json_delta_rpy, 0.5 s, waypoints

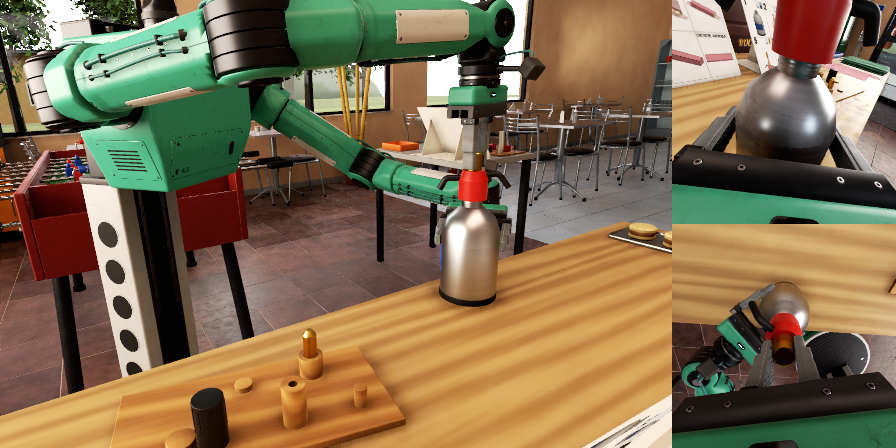R 700 0 249, 0 0 -100, -38 -92 0, 24. L 700 -2 107, 1 -99 -14, -100 -1 0, 99. Camera 782 -759 370, -39 87 -29, 92 40 -4

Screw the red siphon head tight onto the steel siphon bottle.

{"right": {"position": {"x": 0.7, "y": -0.4, "z": -1.2}, "rotation": {"roll": 0.2, "pitch": 0.2, "yaw": -69.6}, "grip": 0.00}, "left": {"position": {"x": 0.2, "y": 0.8, "z": -0.5}, "rotation": {"roll": 0.4, "pitch": 0.0, "yaw": -0.5}, "grip": 0.81}}
